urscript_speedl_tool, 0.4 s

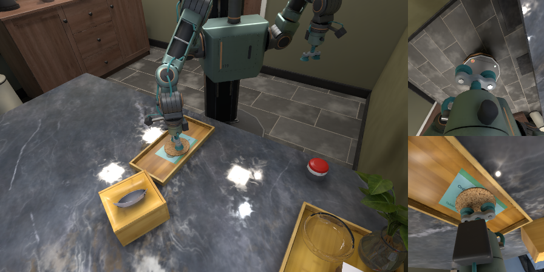R -117 617 627, 0 100 -1, 39 -1 -92, 40. L 400 397 856, 0 100 0, -97 0 -22, 40. Camera 646, -2 68 73, 100 2 0

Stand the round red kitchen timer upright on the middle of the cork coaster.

speedl(in_tool([0.130, 0.112, -0.127, -0.16, 0.27, 0.37]), a=5) # right
rq_move(0) # right
speedl(in_tool([0.001, 0.001, 0.000, 0.00, 0.00, 0.00]), a=5) # left
rq_move(0) # left
